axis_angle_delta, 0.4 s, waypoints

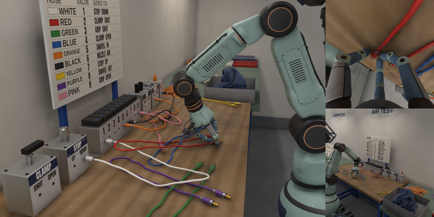R 297 -26 17, -39 -29 -87, 55 -84 3, 20, tips 0 -34 147, 9 5 146, -9 5 147. Base. Camera 179 999 461, 28 -91 -30, -96 -29 -1

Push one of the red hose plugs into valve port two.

position: 0.0 0.0 -0.1; rotation: 0.62 -0.67 0.41 0.1; gripper: 1.6; thumb: 0.0 0.9 0.0; index: 0.0 0.0 0.0; middle: 0.0 0.0 0.0
base: 0.0 0.0 0.0
